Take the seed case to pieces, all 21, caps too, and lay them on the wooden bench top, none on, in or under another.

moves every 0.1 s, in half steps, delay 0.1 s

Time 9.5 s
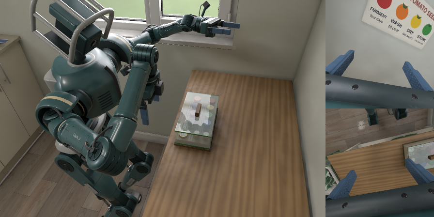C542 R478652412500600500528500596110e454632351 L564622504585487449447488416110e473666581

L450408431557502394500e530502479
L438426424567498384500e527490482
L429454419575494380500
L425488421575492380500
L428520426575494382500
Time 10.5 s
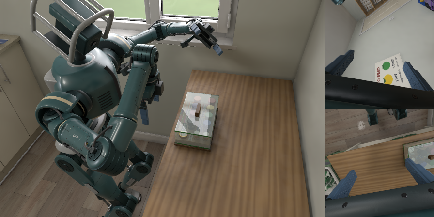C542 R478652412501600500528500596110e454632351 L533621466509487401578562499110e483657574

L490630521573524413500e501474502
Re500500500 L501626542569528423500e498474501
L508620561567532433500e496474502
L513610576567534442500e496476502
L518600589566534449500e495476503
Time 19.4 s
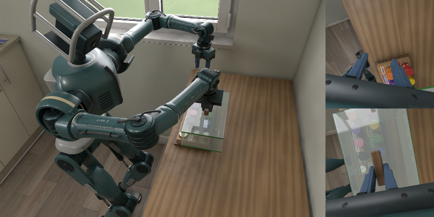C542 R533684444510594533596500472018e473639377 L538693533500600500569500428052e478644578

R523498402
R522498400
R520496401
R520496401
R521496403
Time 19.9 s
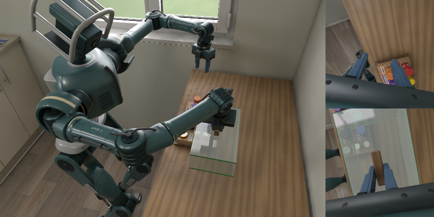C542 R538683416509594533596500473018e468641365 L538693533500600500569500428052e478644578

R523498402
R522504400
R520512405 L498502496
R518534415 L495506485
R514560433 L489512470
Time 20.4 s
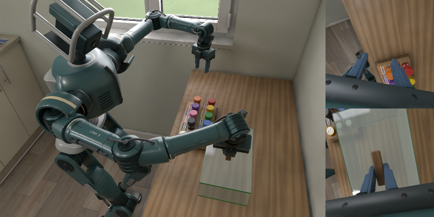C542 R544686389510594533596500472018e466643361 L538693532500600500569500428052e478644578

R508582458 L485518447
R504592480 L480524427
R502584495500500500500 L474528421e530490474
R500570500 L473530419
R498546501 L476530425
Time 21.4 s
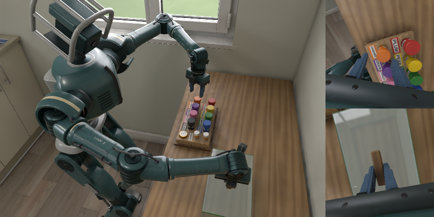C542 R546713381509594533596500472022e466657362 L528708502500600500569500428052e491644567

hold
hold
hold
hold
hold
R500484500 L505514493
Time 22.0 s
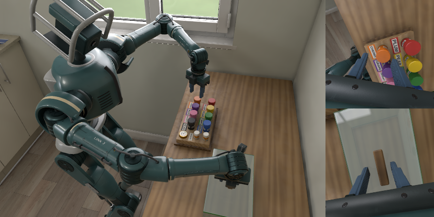C542 R546714381509594534596500472047e466658362 L529709502500600500569500428052e491645567

R501462502 L511526486
R499438512e500462496 L508532489
R495428525500500500524 L503530496499500498460
R492446542507500496500 L501520502499500498460
R489476559515500495500 L500508500500500500460
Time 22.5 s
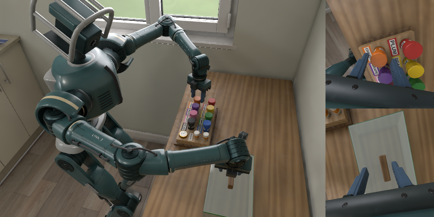C542 R545700385510594534596500472057e466651360 L530715500500600500569500428044e493646564

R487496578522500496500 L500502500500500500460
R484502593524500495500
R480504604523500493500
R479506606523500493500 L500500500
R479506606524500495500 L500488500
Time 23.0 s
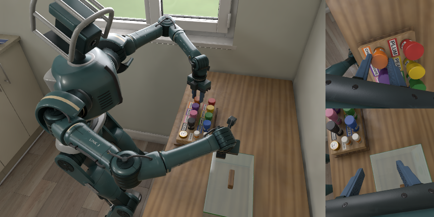C542 R541699409515584552596500472072e462655356 L530716500500600500569500428036e493647564

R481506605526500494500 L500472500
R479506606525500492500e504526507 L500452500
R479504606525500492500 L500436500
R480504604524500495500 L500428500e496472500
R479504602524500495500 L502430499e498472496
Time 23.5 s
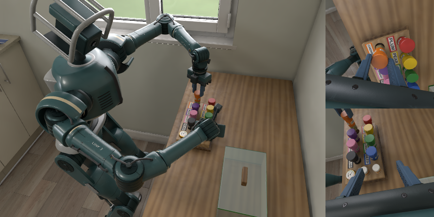C542 R535701439520569570596500472072e463662358 L530704500500600499569499428036e492644565

R478504605523500493500 L502444499e497478499
R480504604523502493500 L500462500
R478504605525500492500 L500482500
R480504599525500492500
R483502591526500494500
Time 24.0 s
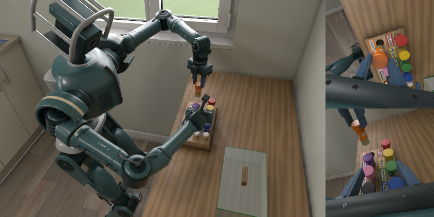C542 R530703468524550583596500473072e466672366 L530693500500600500569500428036e492639565

R485500581523500493500 L500500500
R488500575518502496500
R494502570512502496500
R502502572
R509502576
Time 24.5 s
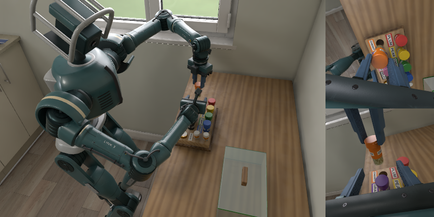C542 R527703490526535590596500472072e469681378 L530693500500600500569500428036e492639565

R511500564500500500500
R511500546
R508500525
hold
hold
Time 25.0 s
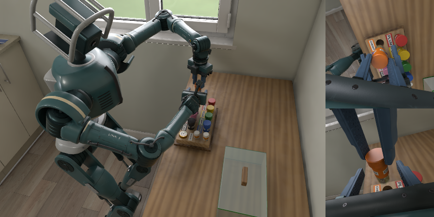C542 R530704503526535590596500472072e473681392 L530693500500600500569500428036e492639565

hold
hold
R503496501500500500476
R505494502500500500460
R505496502502500499460
R503498501502500499460
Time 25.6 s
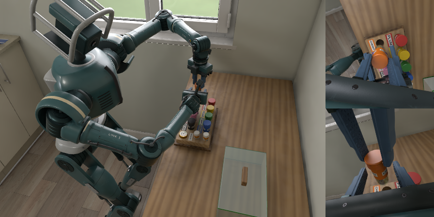C542 R531703503526534590596500472053e473681392 L530693500500600500569500428036e492639565

R500500500500500500460
R500500500500500500460
hold
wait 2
L500496500
L500480500
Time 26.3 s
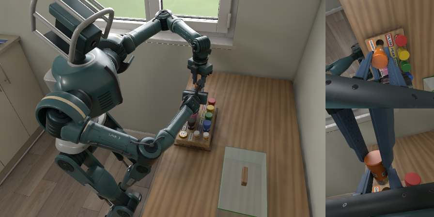C542 R531703503526534590596500472029e473681393 L530693500500600500569499428036e492639565

L501464502
L510466506
R499500498 L520482517
R496500479 L538510532500498500500
R494500456 L554534547
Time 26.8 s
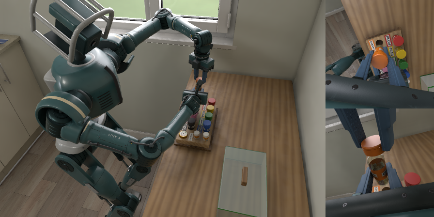C542 R531703503526534590596500472029e473681393 L532687502500600499569500428036e491637565

R491500428500502500500 L562546554
R487500411 L566550557
R486500400500502500500 L566554557502498499500
R487500397500504500500 L562560554
R486500395 L554570545
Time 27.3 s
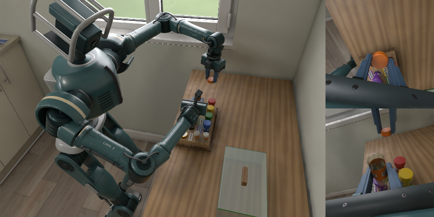C542 R528703485528534590596500470029e466682374 L548697515500600500570500429036e492643565

R486500395500502500500e449502425 L544582539500500500500e515522486
R484500396500502500500 L530592525
R487498397500502500500 L518594513
R487502397501504502500 L507592505
R486504400 L500578500
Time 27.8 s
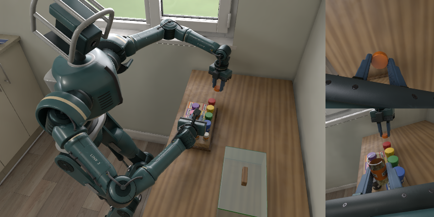C542 R524703454531534589594500467029e452683354 L560722526499600500570501429036e496651561

R486518400500502500500 L498558501
R487538411500504500500 L500534500
R491564437 L499514498
R495586462 L499506498
R498590483
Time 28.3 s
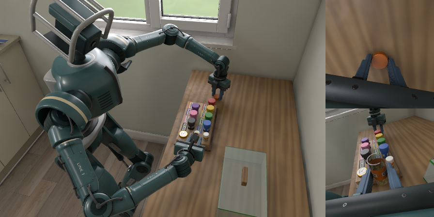C542 R520709430534534588593500464029e436688345 L560735526500600500570500429036e497656559

R500582496
R501560502
R501534502
R502516499
hold
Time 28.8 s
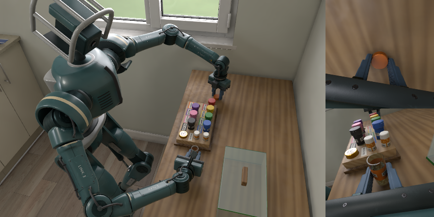C542 R520728427534533588593500464029e434697350 L560735526500600500570500429036e497656559

hold
R500512500498500501519 L500504500500500500516
R502510499
hold
R500494500 L499496498
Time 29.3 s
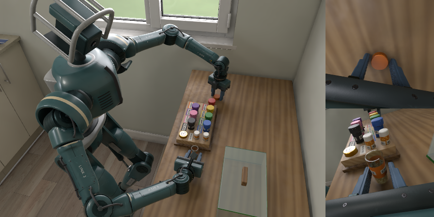C542 R520730427534534588593500464038e433697350 L560735526501600500570500429045e497656559

R496482496 L497478499
R497466490 L500458500
R496444484 L502430499
R492426479e495454467 L500412496
R491418478e494450465 L492408479
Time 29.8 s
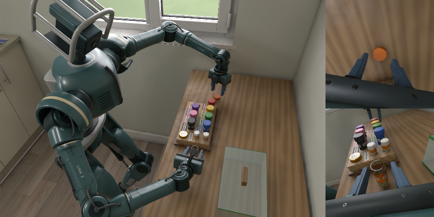C542 R519720425534534588593500464048e433693347 L560723526501600500570500429052e496653561

R494420479e493458472 L482418460501500502500
R494436483e493470481 L473444437
R496456488 L466470419
R497480495 L464490410500502500500e516486474
L465500412e520488468
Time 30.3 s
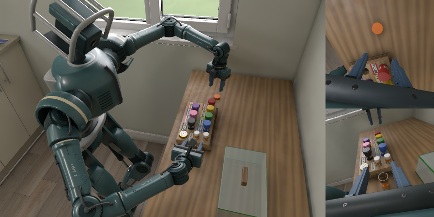C542 R517703420534534588593500464048e431683340 L553707510500600500570500429052e497645560

L470502430
L479502453
L490502476
hold
hold
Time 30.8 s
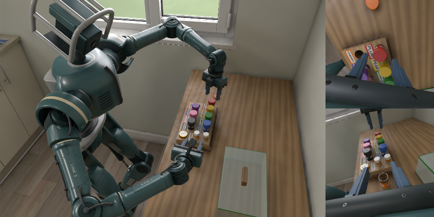C542 R517703420534534588593500464048e431683340 L548708496500600500570500429052e500644554

L500516500
R502500504 L499532498500502500500
R507500519 L500538500
R512500538500498500500 L500534500500500500460
R521500565 L500522500500500500460
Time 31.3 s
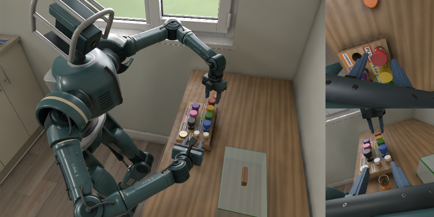C542 R518703423534534588593500464048e432683341 L548714496500600500569500428052e501646553

R527500585498498501500 L502510499500500500460
R529498595498496501500 L500502500500500500460
R530498597500496500500
R530500597
R530500597500498500500 L500498500
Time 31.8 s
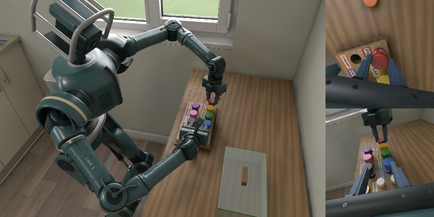C542 R525703444531534589595500467048e448685352 L548716496500600500569500428036e501647553

R530500597500496500500 L500486500
R529500595500496500500 L502468499
R529500595 L500448500
R528500593500498500500 L498434501
R527500587500498500500 L490426503
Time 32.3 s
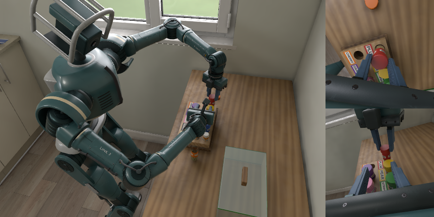C542 R534703474527534590596500471048e464685371 L547708496500600500569500428036e501645553

R527500581499498498500 L479428506
R523500578 L475446508e486474516
R520500573500500500500 L477468507
R519500560 L486486503
R515500544
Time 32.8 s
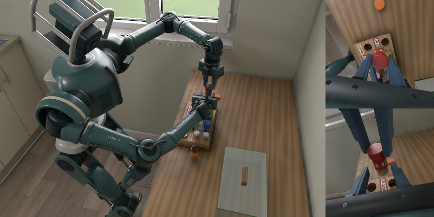C542 R541703496525534590596500473048e472683393 L542693497500600500569500428036e497638557

R507500523 L500500500
R503500505
hold
hold
R500500500500500500460
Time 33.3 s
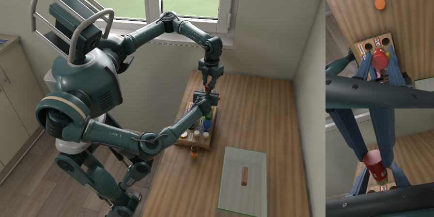C542 R542703500526534590596500472048e473683400 L542693497500600500569500428036e497638557

R500500500500500500460
R500500500500500500460
R500500500500500500463
hold
hold
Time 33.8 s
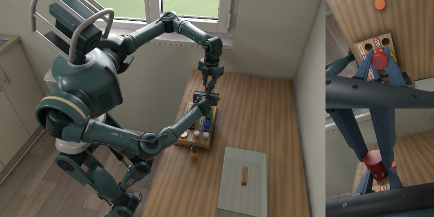C542 R542703500526534590596500472029e473683400 L542693497500600500569500428036e497638558

L498498501
L500480500
L501464502
R499502498 L501468511
R496498497 L501492524
R491500482 L502526544
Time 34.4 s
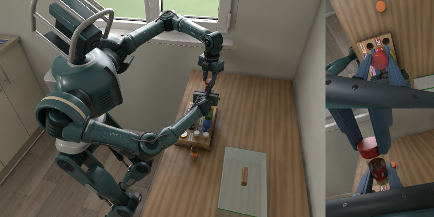C542 R542703500526534590596500472029e473683400 L542688499500600500569500428036e496637558

R479500461500502500500 L502554562
R464500437e483496412 L504570572
R456498419500502500500 L503572574500498500500
R450500409500502500500 L504576576
R448500410500502500500 L504578572
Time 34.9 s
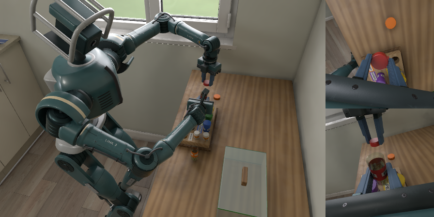C542 R535703487528534590595500470029e470682382 L543702515500600500570500428036e490643568

R448500410500502500500 L503586561
R448500410500502500500 L501592547
R450502409500502500500 L501592529e496520500
R449500407500502500500 L500584513e509516491
R447500408500502500500 L499560503
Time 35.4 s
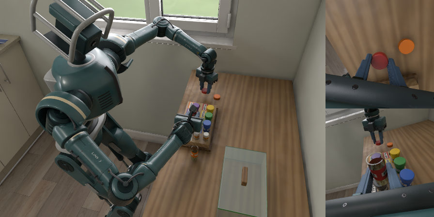C542 R519703459531535588594500467029e455681357 L544728530500600500570500429036e486651573

R447502408500502500500 L498536501
R451514410500502500500 L500514500
R454532416501504502500 L500504500498500501516
R464560437 L500502500
R479584461 L500500500
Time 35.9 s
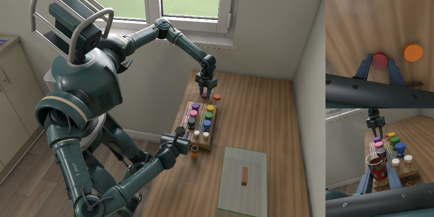C542 R506708435534535587593500464029e432682340 L544735531500600500570500428036e487653571

R490592480
R497584495 L500498500
R500560500 L500480500
R500534500 L500456500
R500516500 L499428498
